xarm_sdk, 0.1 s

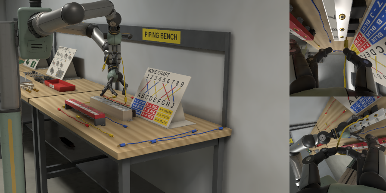R 466 -160 387, 13 64 -75, -15 -74 -66, 0, tips 0 -11 129, 23 78 145, 0 5 131, -23 77 145. L 494 -141 143, 10 -64 -76, 99 17 -1, 28, tips 0 24 145, 23 -101 130, 0 -22 147, -23 -101 130. Base. Camera 39 -2374 608, 26 94 -21, 97 -26 0
right.set_servo_cartesian([466.0, -160.5, 386.6, -138.9, -0.2, -11.4])
right.set_gripper_position(0)
right.move_thumb(0.0, -11.1, 129.1)
right.move_index(23.0, 77.6, 145.3)
right.move_middle(0.0, 4.7, 131.2)
right.move_ring(-23.0, 77.3, 145.0)
left.set_servo_cartesian([494.4, -140.7, 142.8, -179.6, 40.1, 99.8])
left.set_gripper_position(188)
left.move_thumb(0.0, 23.6, 144.6)
left.move_index(23.0, -101.5, 130.3)
left.move_middle(0.0, -22.1, 146.5)
left.move_ring(-23.0, -101.5, 130.2)
base.move(0.0, 0.0, 0.0)

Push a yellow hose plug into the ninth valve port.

right.set_servo_cartesian([463.2, -174.1, 376.9, -138.3, 0.1, -9.2])
right.move_thumb(0.0, -7.1, 126.9)
right.move_index(23.0, 77.7, 145.4)
right.move_middle(0.0, -1.7, 126.9)
right.move_ring(-23.0, 77.4, 145.0)
left.set_servo_cartesian([494.6, -143.9, 141.2, -179.7, 40.3, 99.8])
left.set_gripper_position(193)
left.move_thumb(0.0, 24.2, 144.6)
left.move_index(23.0, -103.1, 128.7)
left.move_middle(0.0, -22.4, 146.7)
left.move_ring(-23.0, -103.1, 128.7)
base.move(0.0, -0.1, 0.0)
